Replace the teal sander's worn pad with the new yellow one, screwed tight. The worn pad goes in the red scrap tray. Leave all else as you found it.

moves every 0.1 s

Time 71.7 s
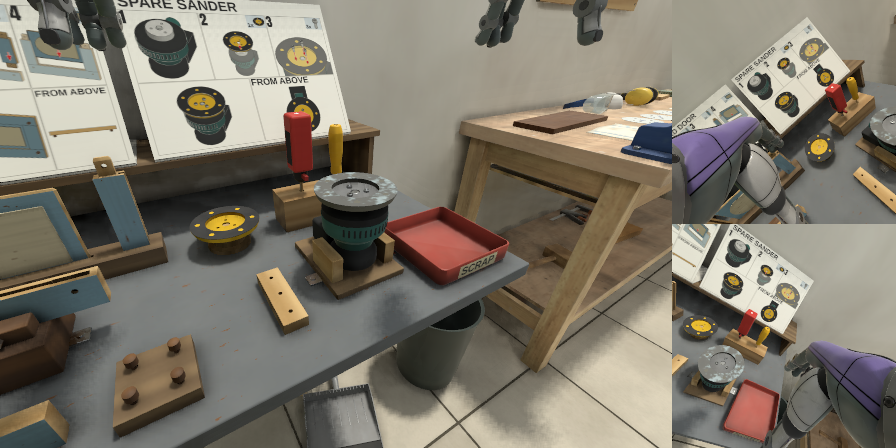C531 R551500336500600500467500594096t515488623i521606624m504606625r487607622e603486262 L454501316500600500533500406096t515512623i521394624m504394625r487393622e420502256 E481531

hold
R500498500 L500498500
R500495499e500495499 L500494499e501495499
R500490499e501490498 L501489499e501490498
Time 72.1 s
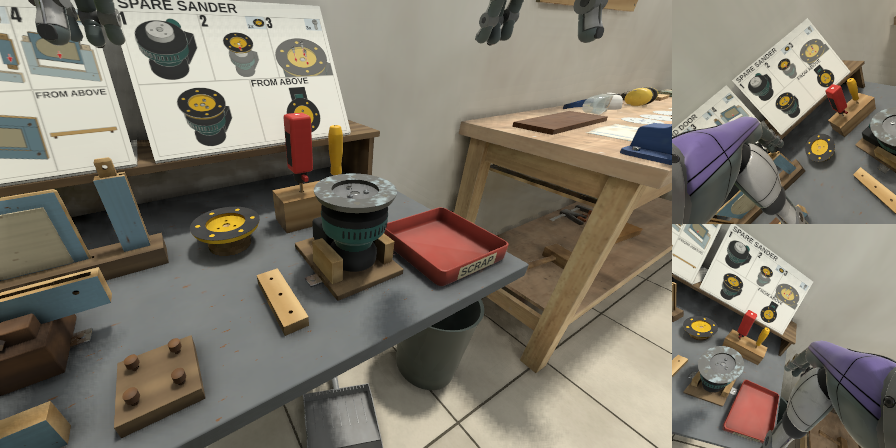C531 R551500336500600500467500594096t515488623i521606624m504606625r487607622e602486262 L454500316500600500533500406096t515512623i521394624m504394625r487393622e421503256 E481531

R501485499e501485498 L501485499e502486498
R501481499e500480498 L500481499e502483498
R500477500e499477497 L500477500e503480498
R500474500501500500500e497476498 L500475500e505478498
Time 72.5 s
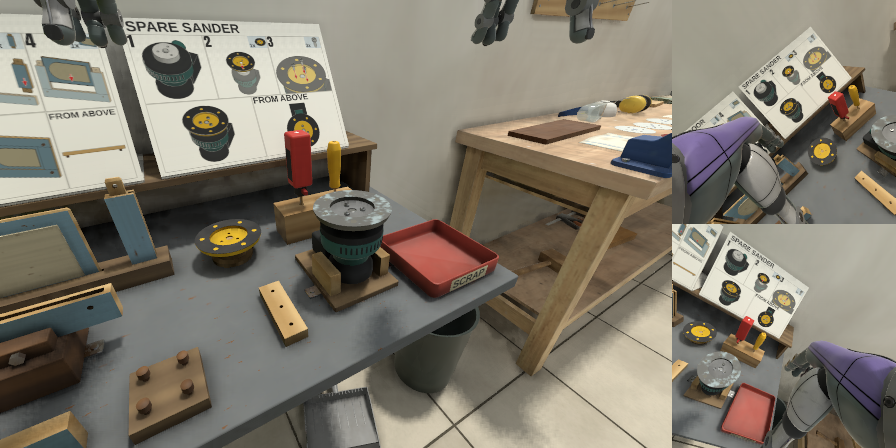C531 R551500338500600500467500594096t515488623i521606624m504606625r487607622e601487264 L454500318500600500533500406096t515512623i521394624m504394625r487393622e421504257 E481531

R500474500e497477498 L500474500e506478498
R500477500e497478498 L500476500501500500500e505480498
R500479500e498479498 L500479500e503481498
R500481500e499480499 L500481500e503482498
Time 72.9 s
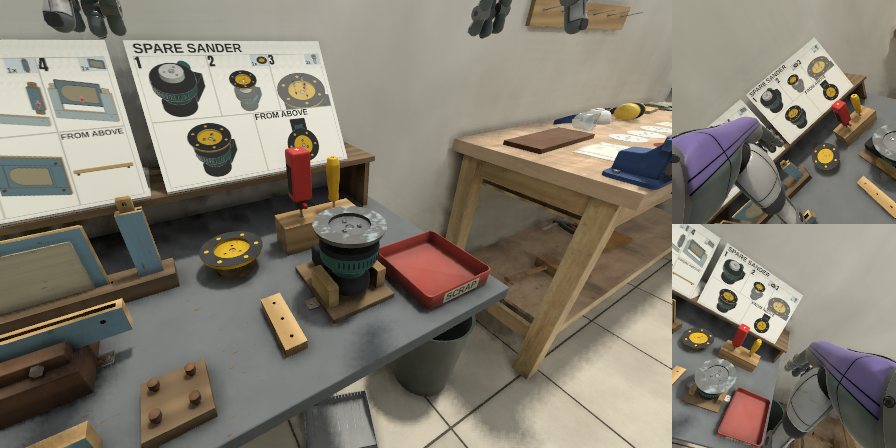C531 R550498340500600501467499594096t515488623i521606624m504606625r487607622e599486265 L453498320500600501533501406096t515512623i521394624m504394625r487393622e423503259 E481531

R500480500e498480499 L500480500e504481499
R500480500e498480499 L500480500e504481499
R500481500e499481499 L500482500e503482499
R499480500e498480499 L500481500e503481499
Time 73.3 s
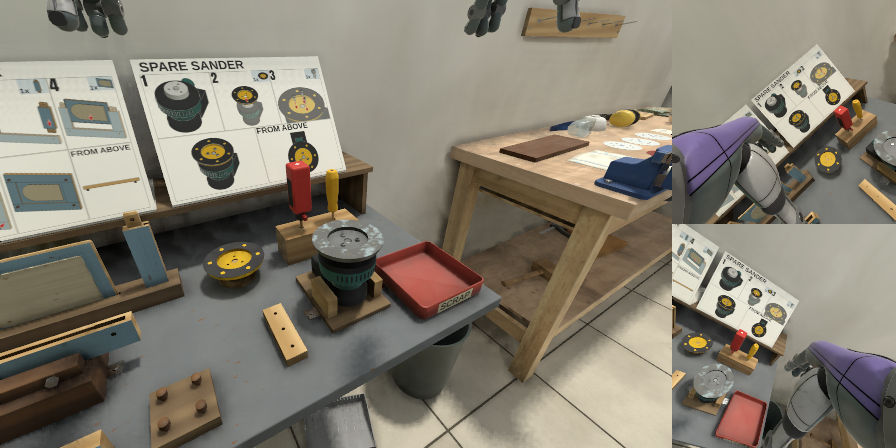C531 R550498341500600501467499594096t515488623i521606624m504606625r487607622e598484266 L453498321500600501533501406096t515512623i521394624m504394625r487393622e424503259 E481531

R499479500e499479499 L500479500e504480499
R500479500e499479498 L500479500e504480499
R501480500e499479498 L500480500e503480498
R501480500e499480498 L500479500e503480498
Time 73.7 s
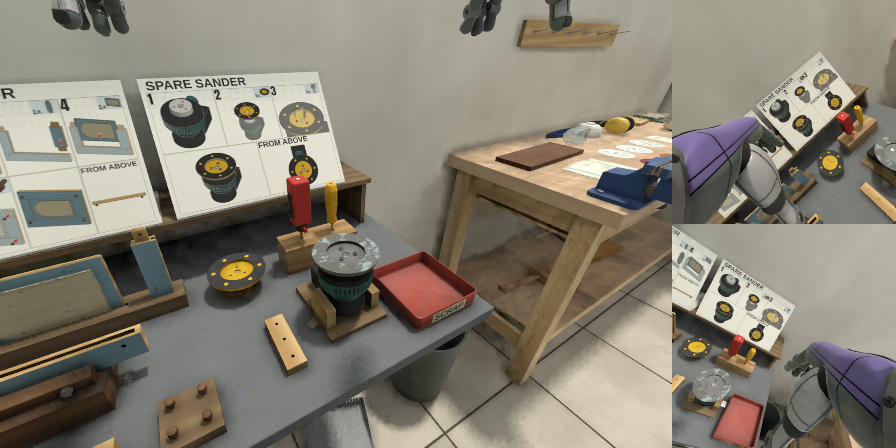C531 R549497343500600501467499594096t515488623i521606624m504606625r487607622e597485267 L452498323500600501533501406096t515512623i521394624m504394625r487393622e424504261 E481531

R500478500e499479498 L500478500e504480499
R500478500e499478498 L500479500e504480499
R500479500e499478498 L500479500e504480499
R500478500e499478498 L500477499e505479498
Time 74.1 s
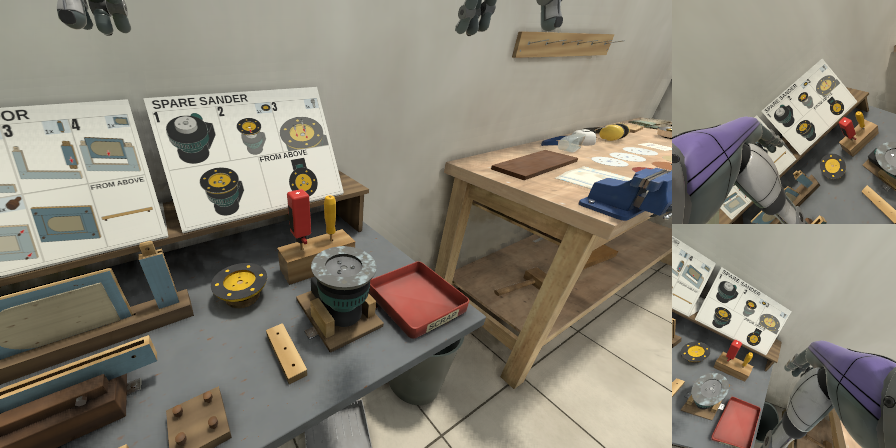C531 R548497346500600501467499594096t515488623i521606624m504606625r487607622e595485269 L451498326500600501533501406096t515512623i521394624m504394625r487393622e425505263 E481531

R500479499e499478497 L500479499e504481498
R500481499e500479497 L500481500e504483498
R500480500e500478497 L500480500e505482498
R500482501e500478498 L500482501e505483498
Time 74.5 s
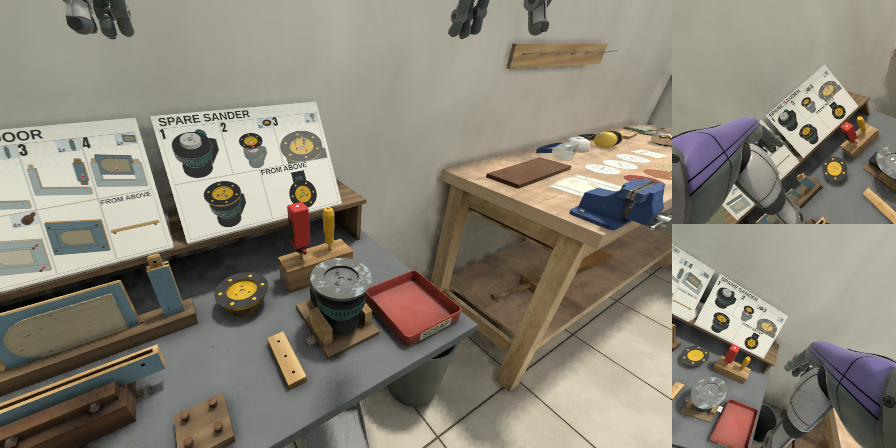C531 R547498349500600501467499594096t515488623i521606624m504606625r487607622e593485271 L450499329500600501533501406096t515512623i521394624m504394625r487393622e426506265 E481531

R500485501e501478498 L500485501e504485498
R500490502e501481498 L500491502e503489498
R499495502e500489500 L499496502e502494500
R499501502499500500500e499497502 L499501502499500500500
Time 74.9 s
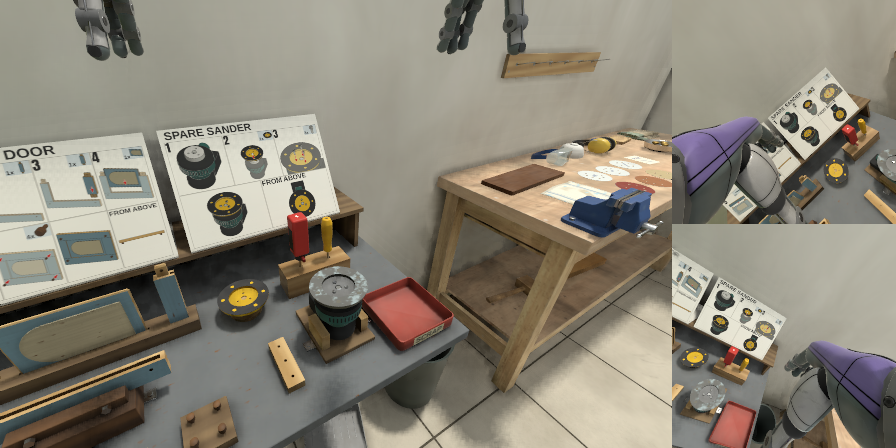C531 R545503353500600500467500594096t515488623i521606624m504606625r487607622e592485274 L448503333500600500533500406096t515512623i521394624m504394625r487393622e426509268 E481531

hold
hold
L500498499
hold
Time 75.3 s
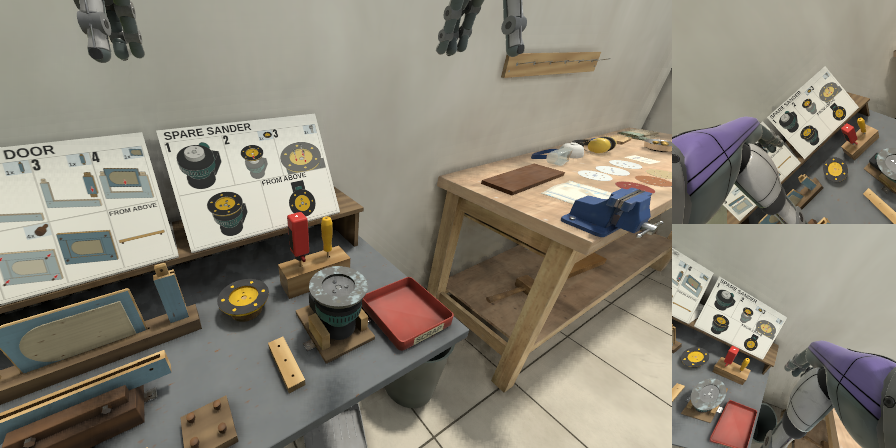C531 R545503353500600500467500594096t515488623i521606624m504606625r487607622e592485275 L448503333500600500533500406096t515512623i521394624m504394625r487393622e426509268 E481531

hold
B501498501
B504494502
B506489504
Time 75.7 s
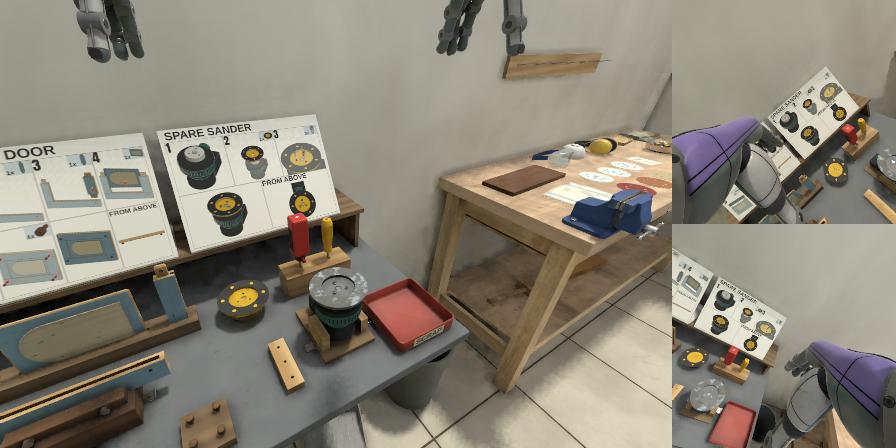C530 R545503353500600500467500594096t515488623i521606624m504606625r487607622e593485275 L448503333500600500533500406096t515512623i521394624m504394625r487393622e427509269 E481531

B509484505
B511481507
B513477508
B515474509
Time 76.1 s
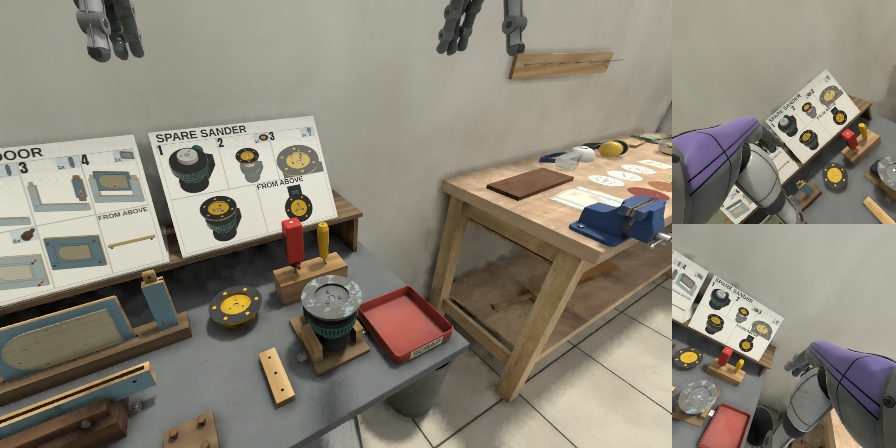C531 R545503353500600500467500594096t515488623i521606624m504606625r487607622e592485273 L448503333500600500533500406096t515512623i521394624m504394625r487393622e426509267 E481531

B517471510
B518468511
B519467512
B521465513
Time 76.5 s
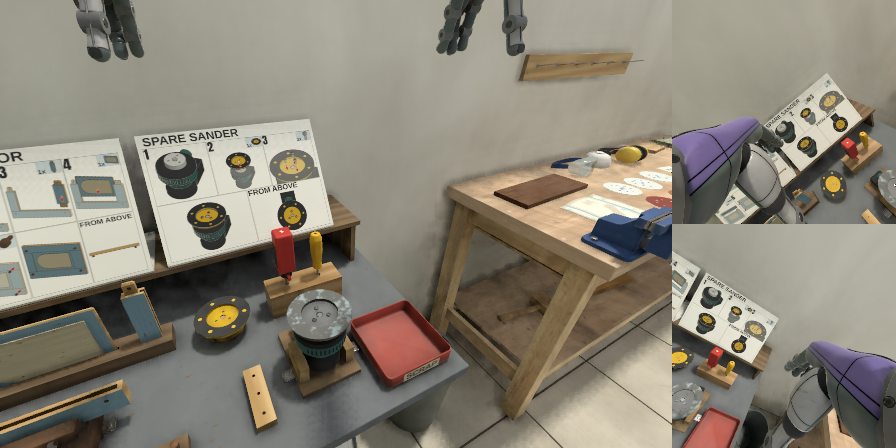C531 R545503353500600500467500594096t515488623i521606624m504606625r487607622e591485273 L448503333500600500533500406096t515512623i521394624m504394625r487393622e425509267 E481531

B521464513
B522463513
B522463513
B521464513
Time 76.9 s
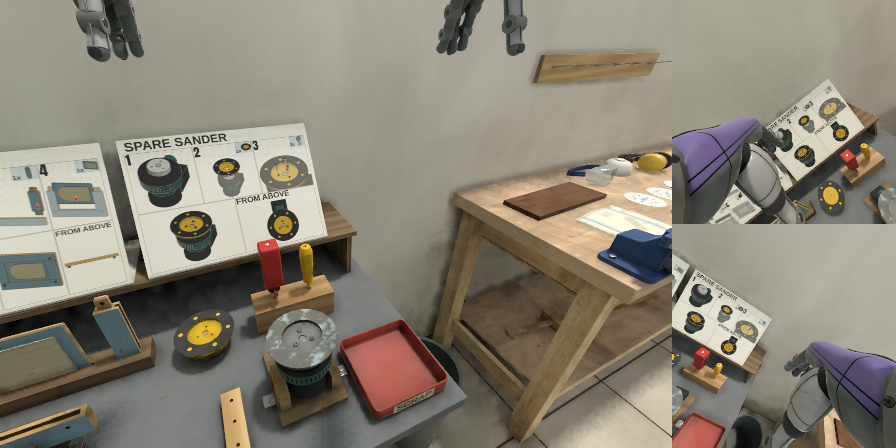C531 R545503353500600500467500594096t515488623i521606624m504606625r487607622e591485272 L448503333500600500533500406096t515512623i521394624m504394625r487393622e425509267 E481531

B520465513
B519466512
B518468511
B517470510
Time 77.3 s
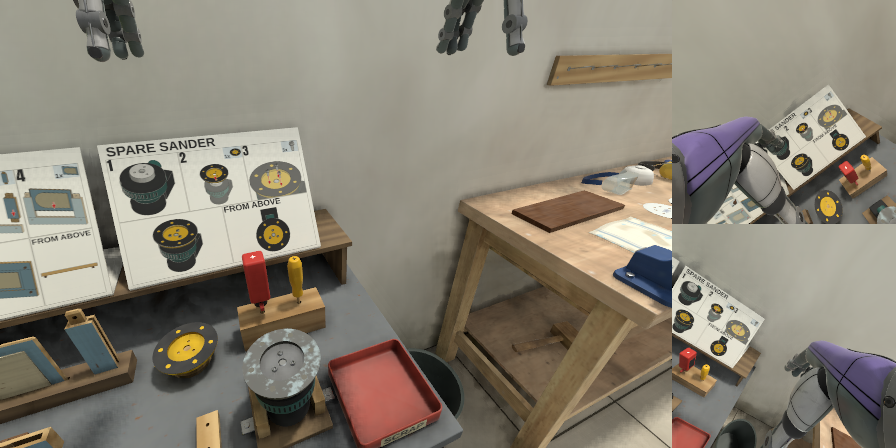C531 R545503353500600500467500594096t515488623i521606624m504606625r487607622e591485273 L448503333500600500533500406096t515512623i521394624m504394625r487393622e425509267 E481531

B515474509
B513478508
B511482507
B509485505
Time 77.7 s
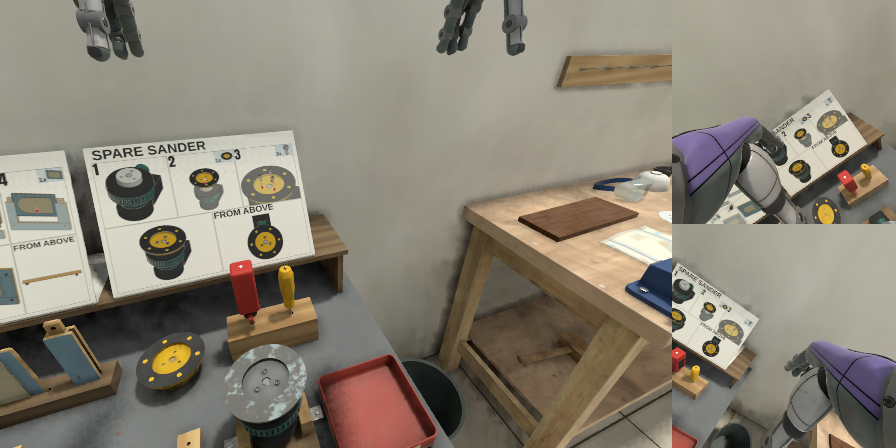C531 R545503353500600500467500594096t515488623i521606624m504606625r487607622e592485274 L448503333500600500533500406096t515512623i521394624m504394625r487393622e426509267 E481531

B506489504
B503494502
hold
hold
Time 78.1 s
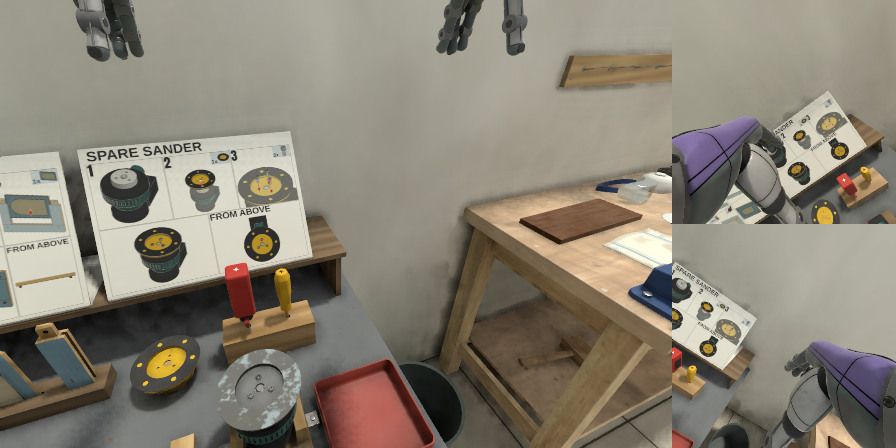C531 R545503353500600500467500594096t515488623i521606624m504606625r487607622e592485274 L448503333500600500533500406096t515512623i521394624m504394625r487393622e426509268 E481531

hold
hold
hold
E504504
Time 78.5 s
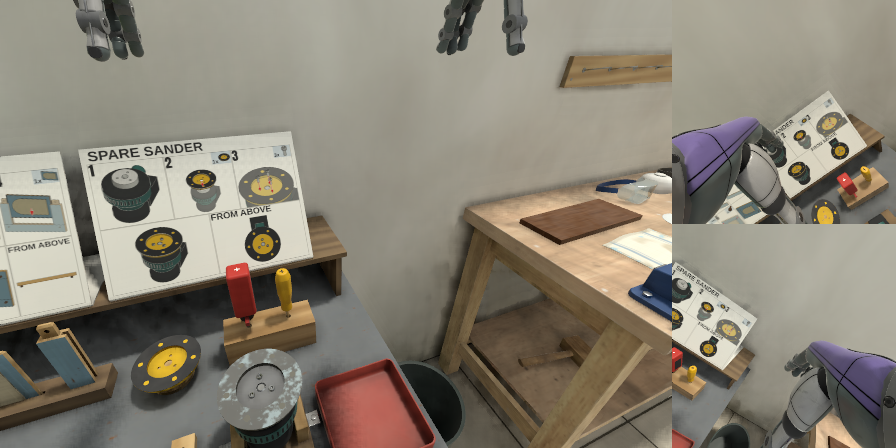C531 R545503353500600500467500594096t515488623i521606624m504606625r487607622e592485274 L448503333500600500533500406096t515512623i521394624m504394625r487393622e426509268 E481531

E522523
E548550
E568571
E569573
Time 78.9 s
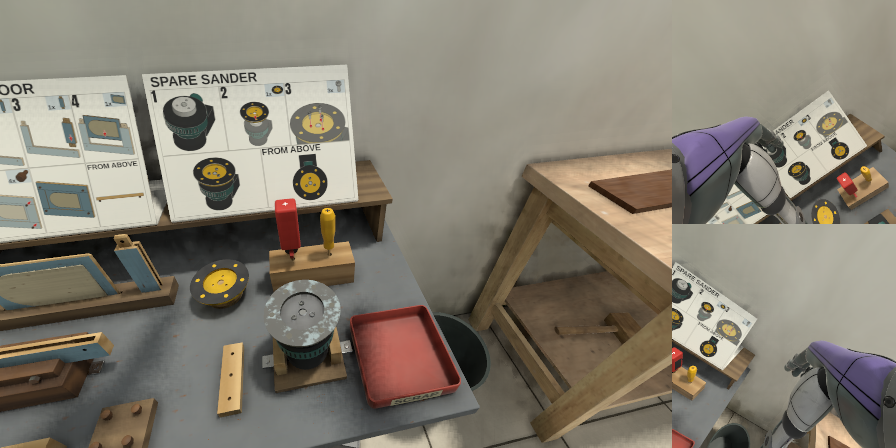C543 R570497343500600500486500599096t515488623i521606624m504606625r487607622e601480257 L471498343500600500514500401096t515512623i521394624m504394625r487393622e437504284 E493543

E549552
hold
hold
hold
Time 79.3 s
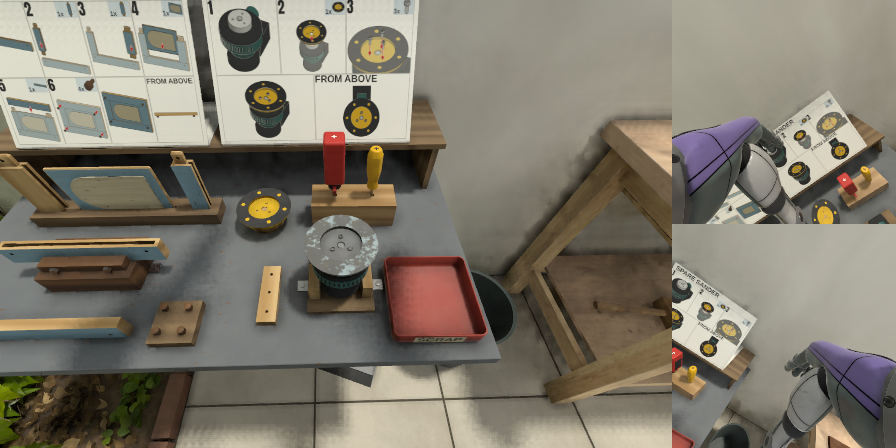C550 R585494335500600500499500600096t515488623i521606624m504606625r487607622e604476246 L487494348500600500501500400096t515512623i521394624m504394625r487393622e445500293 E500550

hold
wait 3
Lt514491502i501494498m500497500
Lt545465498i502482491m500486497r499494498
Lt560434481i504473484m500477494r498484493
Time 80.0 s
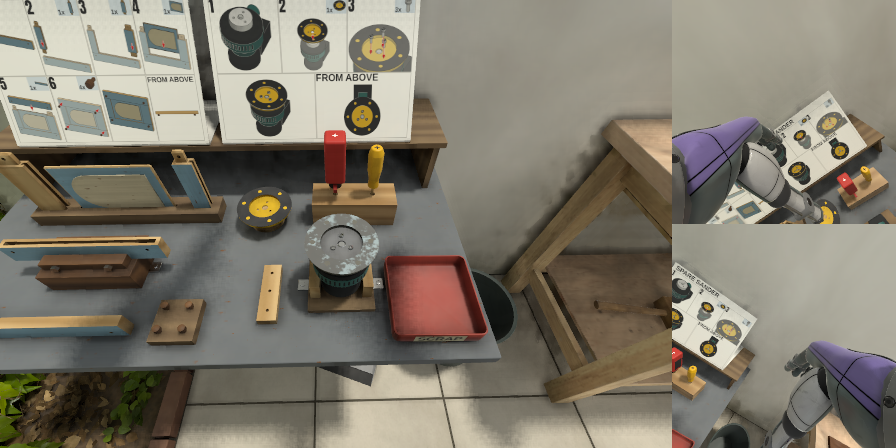C550 R585494335500600500499500600096t515488623i521606624m504606625r487607622e604476246 L487494348500600500501500400094t545494625i522384620m504385624r487390621e445500293 E500550

Lt542413461i505469477m500465485r496469483
Lt502417453i503480483m500471483r496475485
Lt480445468m501479484r497480484
Lt481475485i501497497m501491492
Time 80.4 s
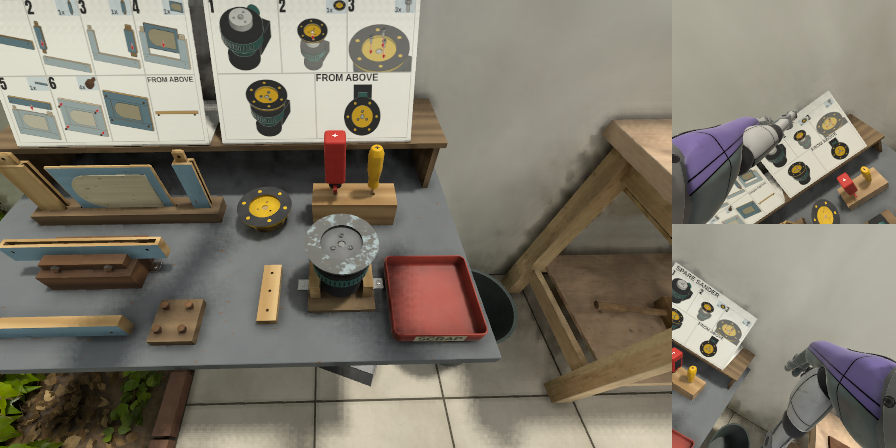C550 R585494335500600500499500600096t515488623i521606624m504606625r487607622e604476246 L487494348500600500501500400032t564401577i526359600m504351606r483359602e445500293 E500550

Lt490494498i501502502m500503503
Lt495506509i502512511m500543522r501520514
Lt490513515i502521516m500594507r505575518
Lt482519516i502524516m501601461r507603481
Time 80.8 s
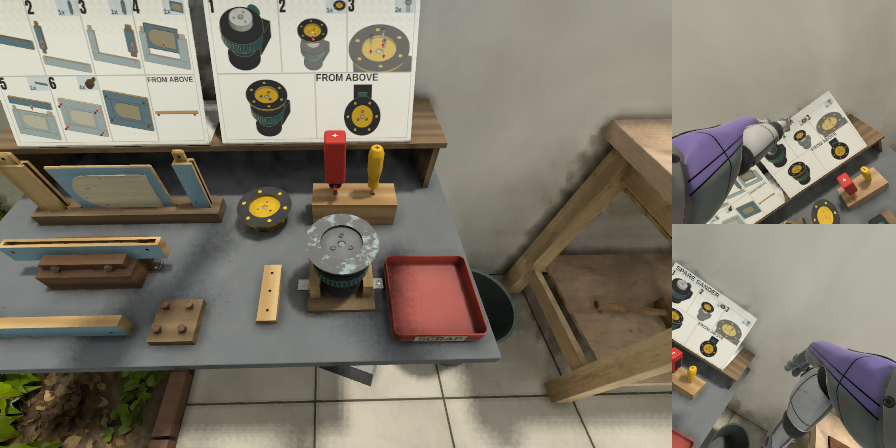C550 R585494335500600500499500600096t515488623i521606624m504606625r487607622e604476246 L487494348500600500501500400000t552407588i528374613m504419624r486405621e445500293 E500550

Lt479515510i501516509m501566442r506580445
Lt485510503i500509505m501520455r503534446
Lt492505501i500506503
Lt498503500m500500493r500500493
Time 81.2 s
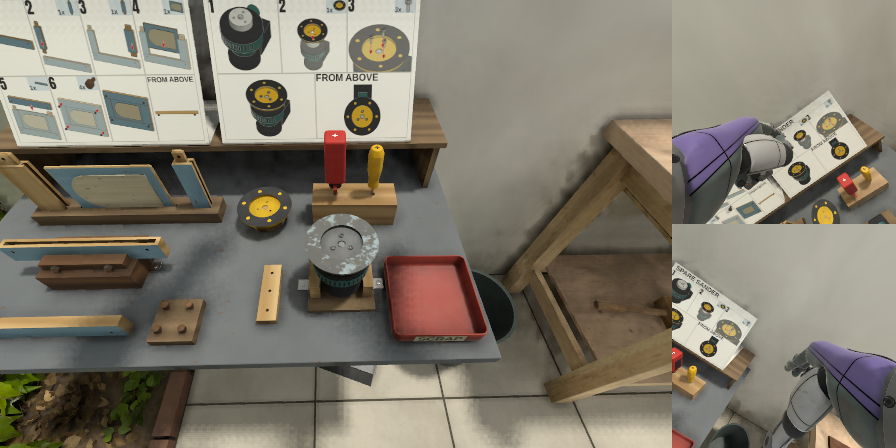C550 R585494335500600500499500600096t515488623i521606624m504606625r487607622e604476246 L487494348500600500501500400000t534420594i529387620m506461568r490463564e445500293 E500550

Lt500502501m500499495r500499495
R504500499500501500500
R516500497501504502500
R533502493502509504500 Lt499501500
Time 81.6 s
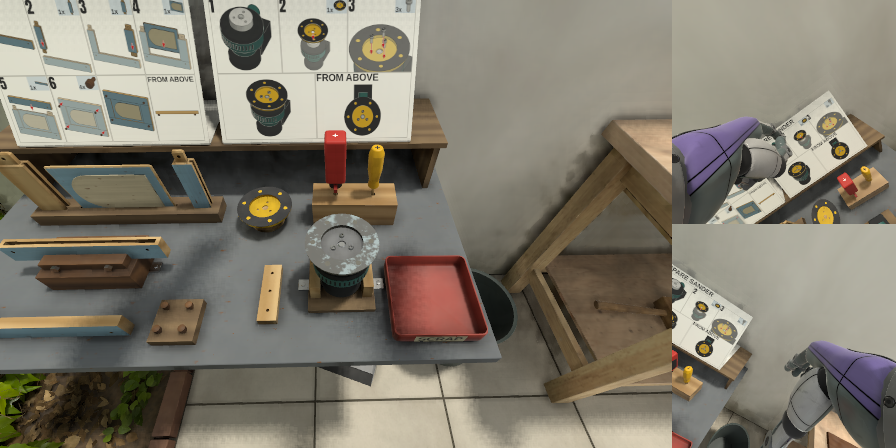C550 R590494334498600501504499600096t515488623i521606624m504606625r487607622e606477245 L487494348500600500501500400000t534421595i529390621m505460564r490462559e445500293 E500550

R550506488502513505500e518513481
R564512482502516507500e522518476
R572520478502519510500e526526474
R574532476501520512500e528535474
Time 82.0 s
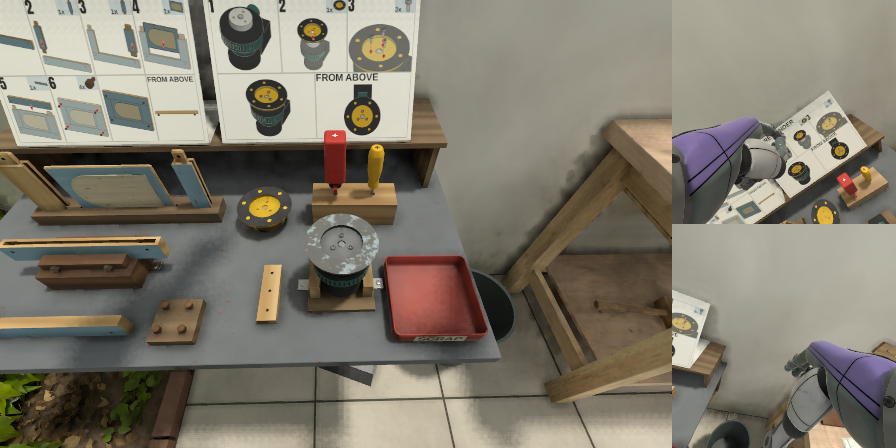C550 R618501326485599507530498595096t515488623i521606624m504606625r487607622e615486235 L487494348500600500501500400000t533422594i529390621m505460564r490462559e445500293 E500550

R572547475500520514500e529543476
R564561478499519516500e526550481
R550573485497516517500e522554488
R533582493495513517500e518558497
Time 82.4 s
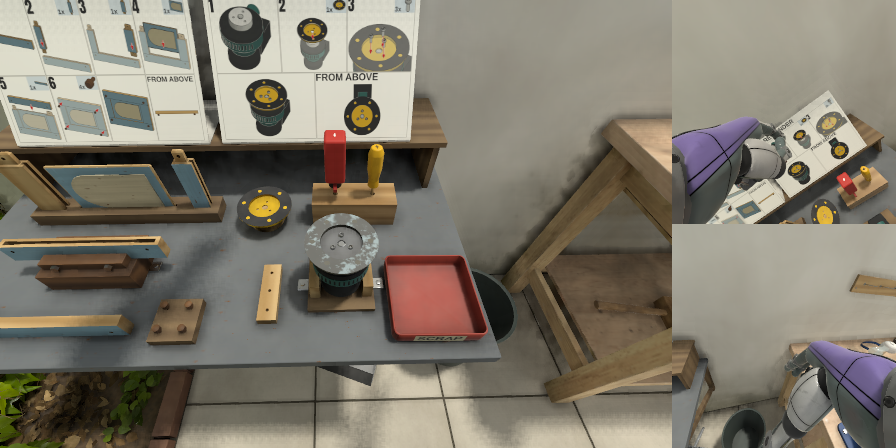C550 R643529319463592511553511584096t515488623i521606624m504606625r487607622e627508227 L487494348500600500501500400000t533422594i529390621m505460564r490462559e445501294 E500550

R514582504495510516500e512556505
R496580513494506514500e506554513
R481571520494502512500e501548519
R472560523494500510500e497541523
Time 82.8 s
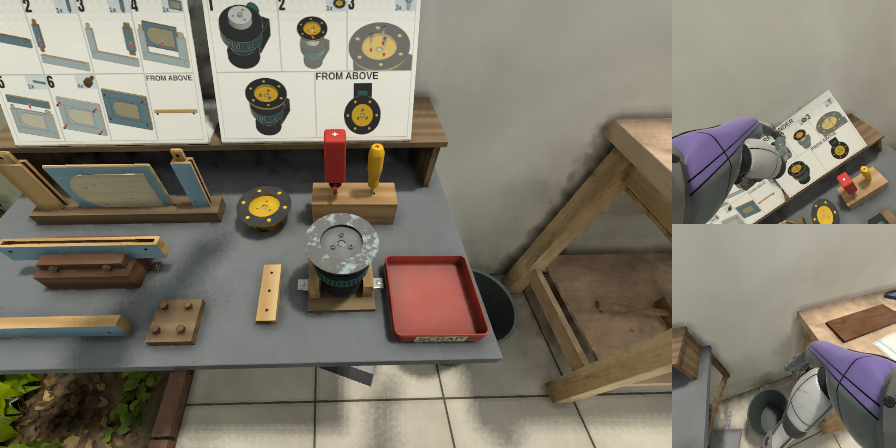C550 R638561324445583506554530578096t515488623i521606624m504606625r487607622e630531232 L487494348500600500501500400000t533422594i529390621m505460564r490462559e445500293 E500550

R468545524496498508500e494532523
R467539523496497506500e493527522
R472527519497498503500e494519518
R479516513498498502500e495512512
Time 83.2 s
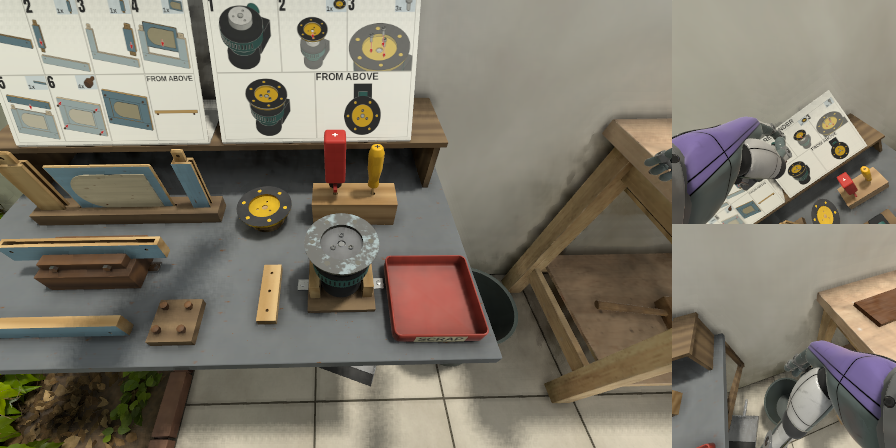C550 R625576333438579500549539578096t515488623i521606624m504606625r487607622e627543241 L487494348500600500501500400000t533422594i529390621m505460564r490462559e445500293 E500550

R490506506
R497503502
R500500500
hold
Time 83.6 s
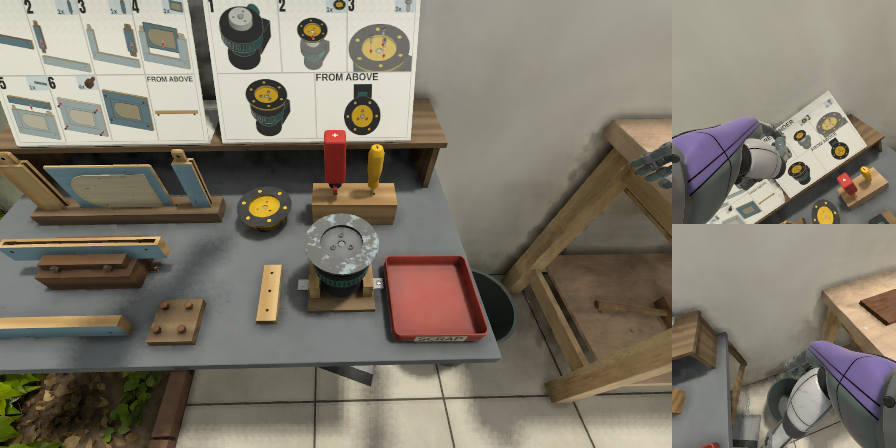C550 R623577334438578499548539578096t515488623i521606624m504606625r487607622e627545243 L487494348500600500501500400000t533422594i529390621m505460564r490462559e445500293 E500550

hold
R500500500
R495503503500499501500
R486509509499498501500
R474515516498497501500e493510516
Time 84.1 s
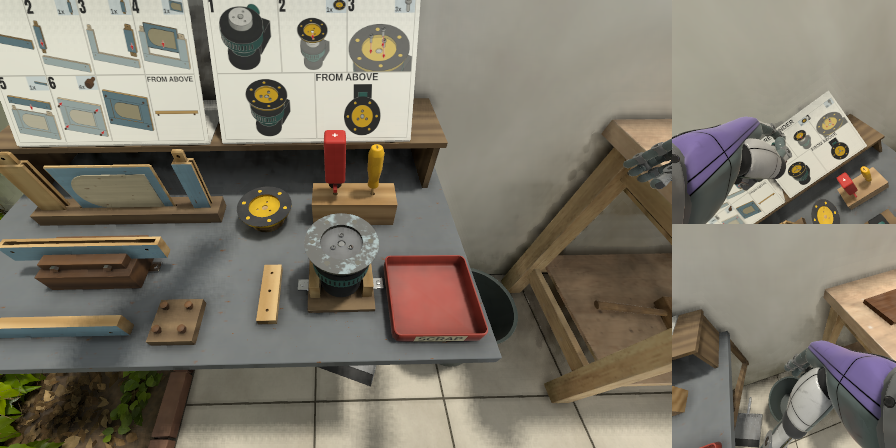C550 R621579336437578498547540579096t515488623i521606624m504606625r487607622e626547245 L487494348500600500501500400000t533422594i529390621m505460564r490462559e445500293 E500550

R462519522498495502500e489512523
R448520528498493501500e484514531
R434519533498491500500e478513539
R420514536498488498500e472510546
